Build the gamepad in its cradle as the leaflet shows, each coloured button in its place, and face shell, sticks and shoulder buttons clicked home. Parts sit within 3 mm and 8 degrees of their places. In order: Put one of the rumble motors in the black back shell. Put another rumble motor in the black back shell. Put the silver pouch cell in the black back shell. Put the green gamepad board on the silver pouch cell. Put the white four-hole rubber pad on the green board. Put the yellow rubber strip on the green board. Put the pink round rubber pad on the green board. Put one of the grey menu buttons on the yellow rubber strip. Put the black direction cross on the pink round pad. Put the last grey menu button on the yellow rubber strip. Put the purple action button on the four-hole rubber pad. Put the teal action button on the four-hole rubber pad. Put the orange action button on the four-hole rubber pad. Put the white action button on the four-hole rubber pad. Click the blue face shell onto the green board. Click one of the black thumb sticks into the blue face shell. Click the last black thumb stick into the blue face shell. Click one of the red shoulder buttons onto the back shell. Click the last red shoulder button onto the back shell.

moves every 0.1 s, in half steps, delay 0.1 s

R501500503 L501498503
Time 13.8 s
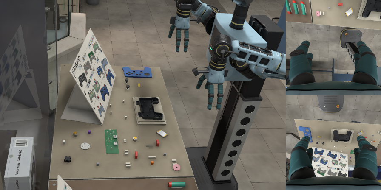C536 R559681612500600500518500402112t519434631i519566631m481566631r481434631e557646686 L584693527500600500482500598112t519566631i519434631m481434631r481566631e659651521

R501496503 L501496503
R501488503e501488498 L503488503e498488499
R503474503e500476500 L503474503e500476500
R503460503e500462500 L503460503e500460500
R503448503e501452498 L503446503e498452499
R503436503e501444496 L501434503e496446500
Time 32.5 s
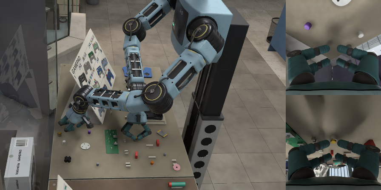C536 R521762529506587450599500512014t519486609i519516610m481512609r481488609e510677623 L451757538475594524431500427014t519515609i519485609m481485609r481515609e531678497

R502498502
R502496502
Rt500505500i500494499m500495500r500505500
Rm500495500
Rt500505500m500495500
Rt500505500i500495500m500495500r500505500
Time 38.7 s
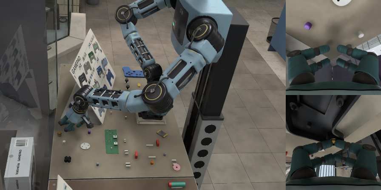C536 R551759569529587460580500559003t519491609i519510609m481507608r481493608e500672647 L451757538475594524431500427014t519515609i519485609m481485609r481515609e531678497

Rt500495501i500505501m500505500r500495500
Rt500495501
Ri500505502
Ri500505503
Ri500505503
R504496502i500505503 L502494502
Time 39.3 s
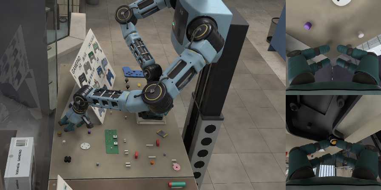C536 R551760569529587460580500559012t519486609i519514609m481512608r481488608e500673647 L451757538475594524431500427014t519515609i519485609m481485609r481515609e531678497

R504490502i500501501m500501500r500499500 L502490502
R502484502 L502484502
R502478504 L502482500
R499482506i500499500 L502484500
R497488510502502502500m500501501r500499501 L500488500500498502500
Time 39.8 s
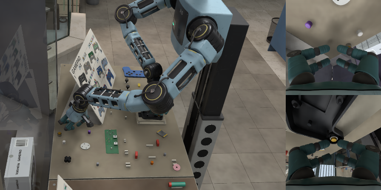C536 R551757569530586459580500560014t519486609i519516610m481512608r481487608e499672648 L451755539475594524431500427014t519515609i519485609m481485609r481515609e531678496

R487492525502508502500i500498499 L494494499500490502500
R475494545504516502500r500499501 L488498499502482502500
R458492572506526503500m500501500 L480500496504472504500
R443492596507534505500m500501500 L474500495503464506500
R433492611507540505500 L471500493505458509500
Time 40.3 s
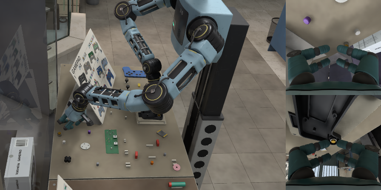C536 R546755578524588459586500551012t519486609i519514609m481513609r481487609e499669661 L448754537471593522440500420014t519515609i519485609m481485609r481515609e531678497

R428492619509542505500 L469500492505454509500
R426490620510544503500e543464638 L469500490505452511500
R428490623512544503500e559464636 L469502488503452510500
R428490623512546503500e574464631 L469502488503452510500
R428492623512544503500e577460617 L469500490501452510500
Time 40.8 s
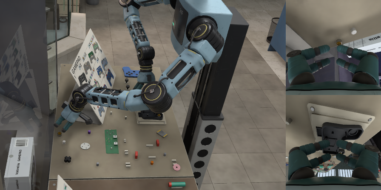C536 R531754599511591459597500526012t519486609i519514609m481514609r481487609e505664684 L442755536461591514466500406014t519515609i519485609m481485609r481515609e530680499

R433494615510540501500e572458595 L471500489501452510500
R440496602510536501500e566462576 L471500491501452512500
R457496576508526501500e552474552 L475500489499458510500
R472498551506518501500e537484532 L479500492499464508500
R485500526e520494516 L487500492499474506500
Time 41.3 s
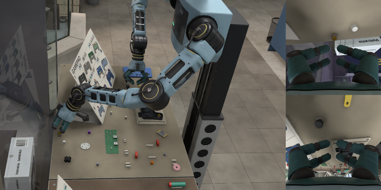C536 R517752622499594465600500498012t519486609i519514609m481514609r481487609e521656705 L435755533452588499501500400014t519515609i519485609m481485609r481515609e528682506

R495502511 L493500495500484504500
R500504504 L498502496
L500504498500496502500
R502502500 L502504498
L502504500
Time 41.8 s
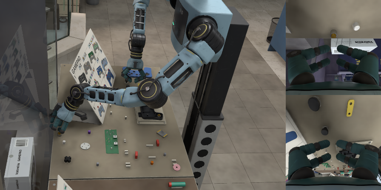C536 R516753625498594466600500495012t519486609i519514609m481514609r481487609e522656705 L433755532451587495511500401014t519515609i519485609m481485609r481515609e527682508

hold
hold
hold
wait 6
R502500496 L504498496
hold
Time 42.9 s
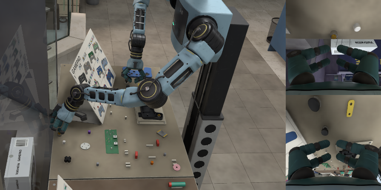C536 R515753625498594466600501495012t519486609i519514609m481514609r481487609e522656705 L433756532450587494511500401014t519515609i519485609m481485609r481515609e527683508

hold
hold
L502500498
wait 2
L502506500
L504512500
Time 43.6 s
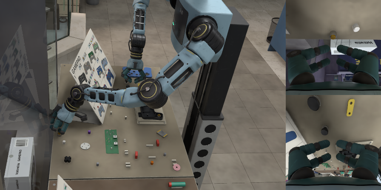C536 R516753625498594466600501495012t519486609i519514609m481514609r481487609e522656705 L433756532450587494511500401014t519515609i519485609m481485609r481515609e528683508

L504520500
L504524500500502500500
L504524500
L504520500
L504514500
